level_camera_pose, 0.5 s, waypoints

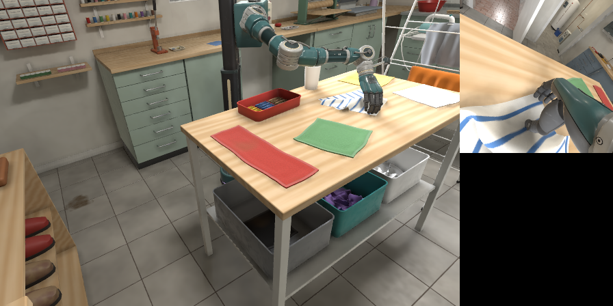R 577 513 1115, 1 100 -1, 12 -1 -99, 52, tips 15 13 125, 21 80 125, 4 80 125, -12 81 122, -28 83 109. Camera 1379, -3 54 84, 100 6 0
R644628529501600499512499401052t500500500i500500500m500500500r500500500l500500500

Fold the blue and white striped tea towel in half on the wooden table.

R644629529501600499512499401043t500506500i500495500m500495500r500495500l500495500
